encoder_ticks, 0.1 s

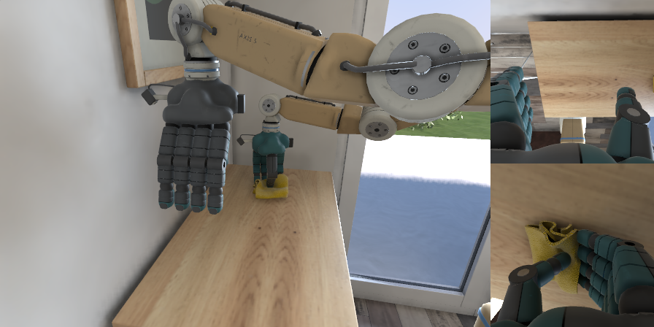R joints 42 34 52 35 -100 68, 610 -446 983, -2 10 -99, 25 -96 -10, 8, tips 0 -16 175, 43 18 181, 14 18 181, -14 18 181, -43 18 181. L joints 84 -3 29 15 -107 115, 680 -7 1196, 0 0 -100, 0 -100 0, 156, tips 0 97 180, 43 -93 183, 14 -93 183, -14 -93 183, -43 -93 183. Torso joints 674. Camera 506 472 1423, 19 -91 -38, -98 -20 0
2528,2436,2643,2447,913,2824,8,0,-16,175,43,18,181,14,18,181,-14,18,181,-43,18,181,3008,2019,2381,2217,828,3355,156,0,97,180,43,-93,183,14,-93,183,-14,-93,183,-43,-93,183,674

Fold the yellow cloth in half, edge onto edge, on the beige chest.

2520,2425,2668,2420,906,2837,0,0,-5,172,43,14,181,14,14,181,-14,14,181,-43,14,181,3008,2020,2381,2217,828,3355,156,0,97,180,43,-93,183,14,-93,183,-14,-93,183,-43,-93,183,674
